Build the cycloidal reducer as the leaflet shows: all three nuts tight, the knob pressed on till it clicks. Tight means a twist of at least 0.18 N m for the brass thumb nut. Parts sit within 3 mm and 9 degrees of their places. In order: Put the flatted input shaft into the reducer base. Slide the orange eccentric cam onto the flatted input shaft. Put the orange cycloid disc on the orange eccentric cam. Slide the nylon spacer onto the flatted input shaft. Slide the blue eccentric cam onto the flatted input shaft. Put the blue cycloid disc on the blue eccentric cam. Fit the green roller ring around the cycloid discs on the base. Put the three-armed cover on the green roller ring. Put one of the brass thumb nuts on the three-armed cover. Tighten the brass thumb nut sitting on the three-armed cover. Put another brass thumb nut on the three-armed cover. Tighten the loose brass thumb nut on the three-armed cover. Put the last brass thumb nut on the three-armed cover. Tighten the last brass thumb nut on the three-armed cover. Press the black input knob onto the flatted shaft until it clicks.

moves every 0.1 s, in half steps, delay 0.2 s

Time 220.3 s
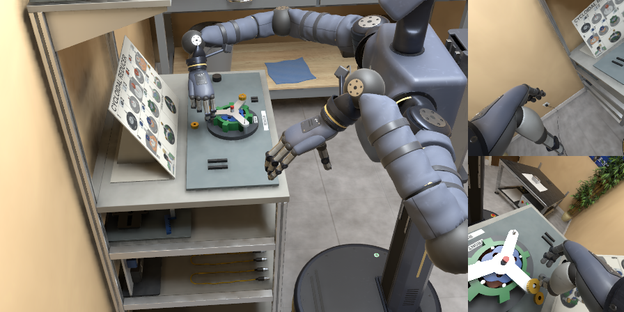C540 R470739587500600500523500403022t511532623i524569626m506569626r490540566l479540559e532690642 L528679452500600500600500503096t515512623i521394624m504394625r487393622l472396602e587670391

R500502523500500500500t502490502
R509502522t503489502
R516502520t505490502
R522504513t507492502
R526504505t508496501
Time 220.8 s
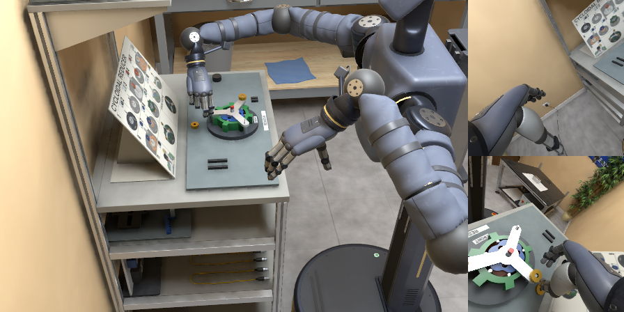C540 R471739591500600500523500403031t509523624i524569626m506569626r490540566l479540559e534689644 L528679452500600500600500503096t515512623i521394624m504394625r487393622l472396602e587670391

R524502495t506500500
R517500489t504503500
R511500483t502504499
R505500481t500505499
R500498478t498506499
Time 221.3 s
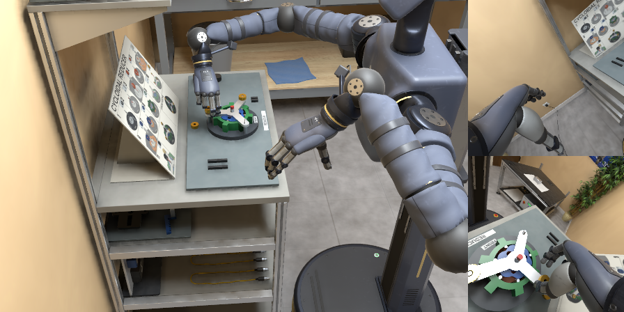C540 R476740591500600500523500403036t519518625i524569626m506569626r490540566l479540559e537689647 L528679452500600500600500503096t515512623i521394624m504394625r487393622l472396602e587670391

R492498479t497506499
R485498482t495507499
R478500487t492508499
R474500493t490506499
R472500500t486504500
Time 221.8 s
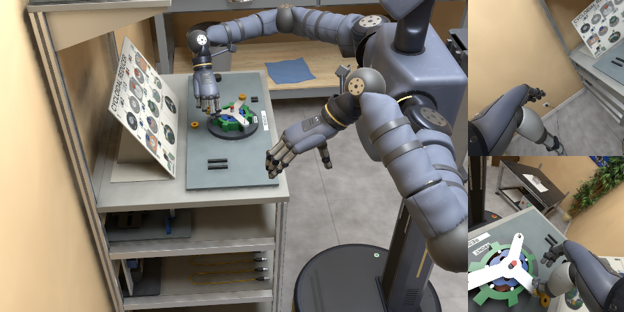C540 R475740587501600500522500403030t526524624i524569626m506569626r490540566l479540559e535690644 L529679452500600500600500503096t515512623i521394624m504394625r487393622l472396602e587670391

R474498510t486497500
R482502520t489494501
R490500525t492490501
R499500526t496490502
R507500523t500491501
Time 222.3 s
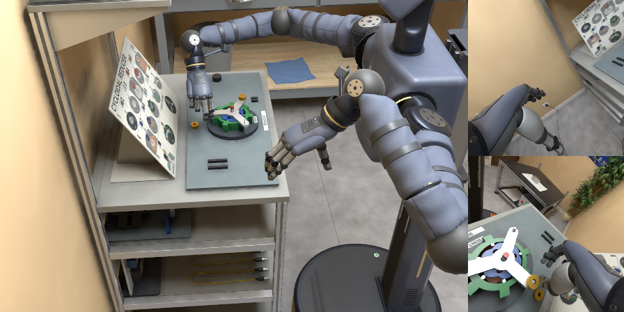C540 R470740589500600500523500403026t508528623i524569626m506569626r490540566l479540559e532690642 L528679452500600500600500503096t515512623i521394624m504394625r487393622l472396602e587670391

R515502516t504494501
R518500508t506497501
R520500503t507499501
R520500497t506502500
R519500488t506505500
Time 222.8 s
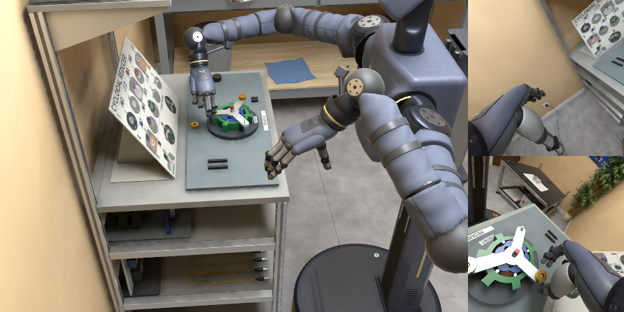C540 R473740592500600500523500403036t510518625i524569626m506569626r490540566l479540559e536690646 L528679452500600500600500503096t515512623i521394624m504394625r487393622l472396602e587670391

R512500482t504506500e503496503
R507500478t502508499e497494499
R500500477t500509499
R491498478t498510498
R484498480t496509498
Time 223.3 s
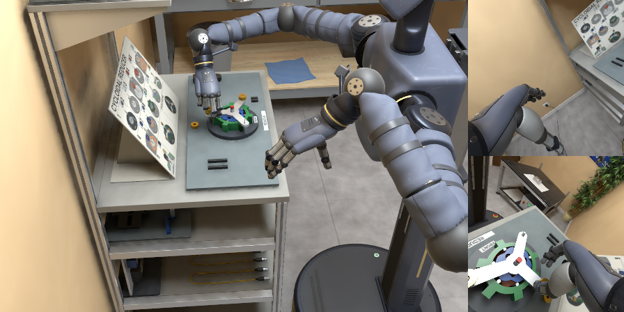C540 R477740589500600501523500403034t520520625i524569626m506569626r490540566l479540559e537689646 L528679452500600500600500503096t515512623i521394624m504394625r487393622l472396602e587670391

R478498487t493507499
R474498495t490505499
R474498504t489500500
R479502512t492496501
R484500519t494492501
